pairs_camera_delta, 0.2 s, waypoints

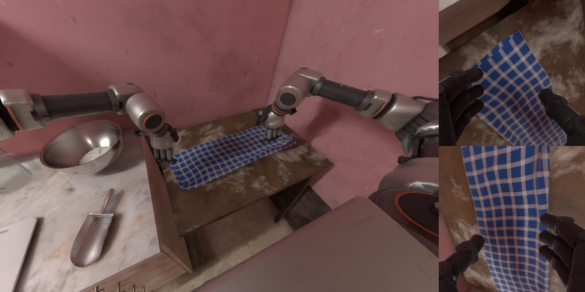R 186 -65 683, -15 42 90, 38 86 -34, 69, tips 0 -44 145, 23 43 147, 0 42 147, -23 43 147. L -188 12 622, 1 42 91, 16 -90 41, 69, tips 0 44 145, 23 -44 146, 0 -43 147, -23 -44 146. Base. Head -24 46. Camera 603, 0 -70 -72

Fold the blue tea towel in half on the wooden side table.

R: position x=+46 y=-16 z=+15 rotation rx=+0.6 ry=+0.0 rz=+0.0 grip=+1 thumb thumb_x=+0 thumb_y=-1 thumb_z=+0 index index_x=+0 index_y=+0 index_z=+0 middle middle_x=+0 middle_y=+0 middle_z=+0 ring ring_x=+0 ring_y=+0 ring_z=+0 | L: position x=+6 y=+4 z=-8 rotation rx=+0.5 ry=-4.9 rz=-5.8 grip=+1 thumb thumb_x=+0 thumb_y=+0 thumb_z=+0 index index_x=+0 index_y=+0 index_z=+0 middle middle_x=+0 middle_y=+0 middle_z=+0 ring ring_x=+0 ring_y=+0 ring_z=+0 | base forward=+0 left=+0 turn_left=+0.0 | head pan=+0.1 tilt=-0.1
